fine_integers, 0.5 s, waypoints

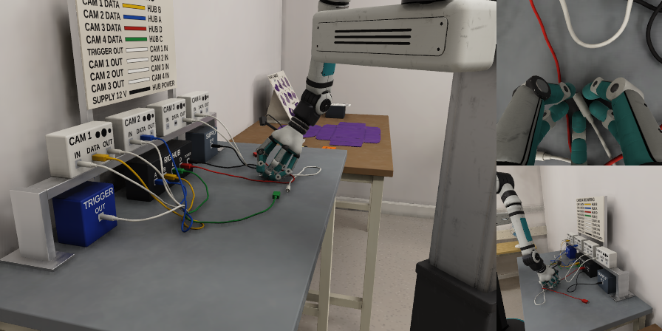R 592 42 23, 14 57 -81, -20 -79 -58, 26, tips 0 -21 146, 19 -6 146, 12 17 146, -13 17 146, -21 -7 146. Base. Camera -434 651 401, 84 -45 -29, -47 -88 0
59248,4170,2322,-25011,3146,-945,2646,0,-2106,14641,1907,-591,14572,1243,1690,14569,-1301,1729,14585,-2064,-670,14567,0,0,0

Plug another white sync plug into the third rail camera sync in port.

59264,3992,2399,-24096,3016,-1108,2558,0,-2105,14645,1920,-590,14570,1188,1685,14547,-1262,1719,14555,-2008,-677,14573,-1,1,0
